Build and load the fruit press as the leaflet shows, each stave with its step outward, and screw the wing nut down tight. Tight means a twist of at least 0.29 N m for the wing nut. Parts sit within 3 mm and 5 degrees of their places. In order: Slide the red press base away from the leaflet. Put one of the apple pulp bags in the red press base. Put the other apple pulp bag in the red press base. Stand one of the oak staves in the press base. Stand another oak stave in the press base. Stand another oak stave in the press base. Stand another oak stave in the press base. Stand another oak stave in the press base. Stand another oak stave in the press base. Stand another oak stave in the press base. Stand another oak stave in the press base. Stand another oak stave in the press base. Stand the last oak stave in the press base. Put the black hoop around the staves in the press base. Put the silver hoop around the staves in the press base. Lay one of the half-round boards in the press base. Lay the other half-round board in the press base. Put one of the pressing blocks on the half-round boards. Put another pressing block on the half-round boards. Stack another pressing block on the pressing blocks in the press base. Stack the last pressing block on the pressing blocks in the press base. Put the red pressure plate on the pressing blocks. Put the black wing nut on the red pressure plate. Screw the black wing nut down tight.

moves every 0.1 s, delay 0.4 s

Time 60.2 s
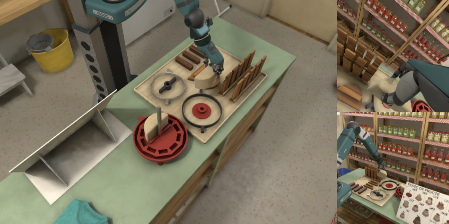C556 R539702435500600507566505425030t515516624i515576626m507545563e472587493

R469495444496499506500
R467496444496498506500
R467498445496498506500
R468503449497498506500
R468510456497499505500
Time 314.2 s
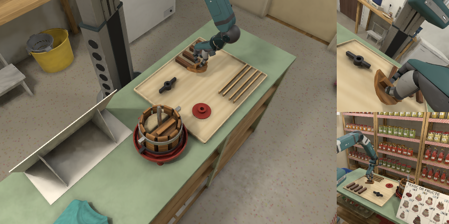C556 R530719468493598482438510578004t515534624i516561625m507545564e507600493

R480484473483531495500
R480485472484532494500
R481485472485532494500
R482485473486532493500
R482485474486533493500
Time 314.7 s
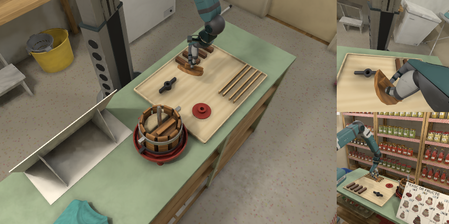C556 R519708452483589457488541590004t515534624i516561625m507545564e494583489

R481486474487533492500
R480487473488532491500
R480487471488532490500
R480486470488532489500
R480486471489532489500
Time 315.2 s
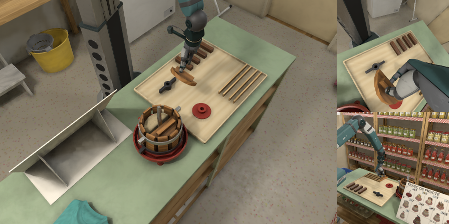C556 R508701438466580451543560568004t515534624i516561625m507545564e483574487

R480485471489532488500
R480486472489532487500
R479486471489532486500
R479486471490531485500
R480486470490530484500
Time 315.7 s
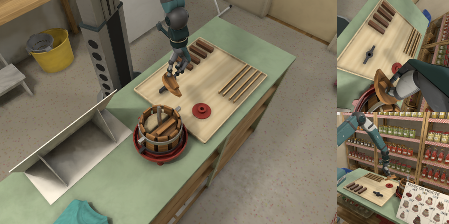C556 R498694423454579458580556519004t515534624i516561625m507545564e472568486

R480487470490530483500
R478488470489529482500
R477494468489528481500
R479502467490525482500
R488515473493517487500
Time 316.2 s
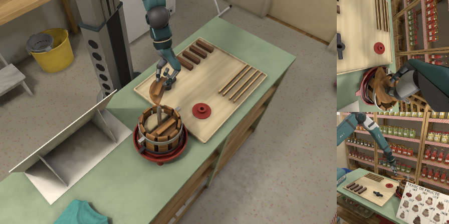C556 R488687408457585470587530462004t515534624i516561625m507545564e464565485

R497525482495509492500
R503527490
R504521496
R503512499
R501504500500500500500
